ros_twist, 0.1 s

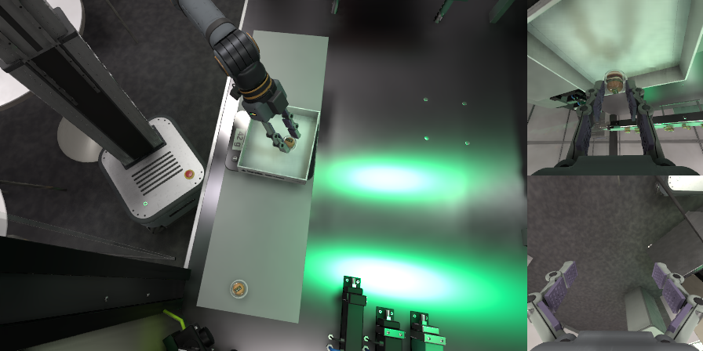R 393 -548 175, 0 0 -100, 0 100 0, 106. L 522 359 83, 49 16 -85, -31 95 0, 32. Camera 755 146 717, -29 17 -94, 59 81 -3

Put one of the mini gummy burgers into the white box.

right_twist: {linear: {x: 0.000, y: 0.000, z: 0.000}, angular: {x: 0.00, y: 0.00, z: 0.00}}
right_gripper: {position: 0.106}
left_twist: {linear: {x: -0.001, y: 0.001, z: -0.061}, angular: {x: 0.00, y: 0.00, z: 0.00}}
left_gripper: {position: 0.029}
